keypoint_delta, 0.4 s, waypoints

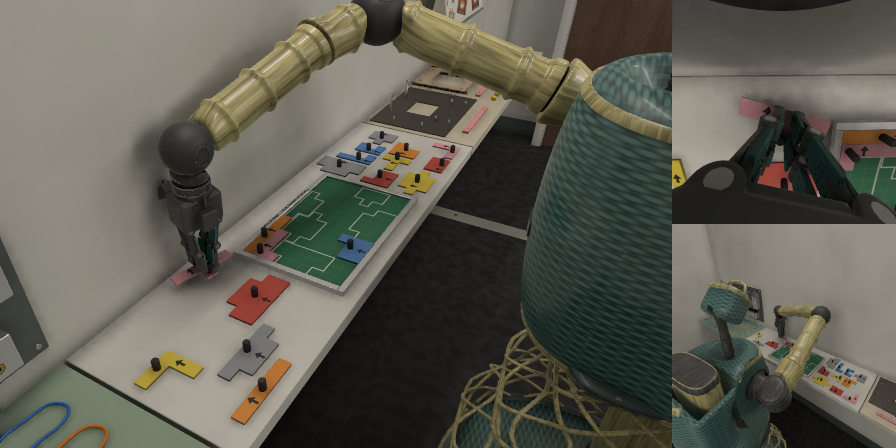R -246 607 765, -4 100 4, 72 0 70, 12. Camera 657, 0 57 82, 100 -1 0

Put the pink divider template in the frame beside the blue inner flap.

R556462532504500499494500495
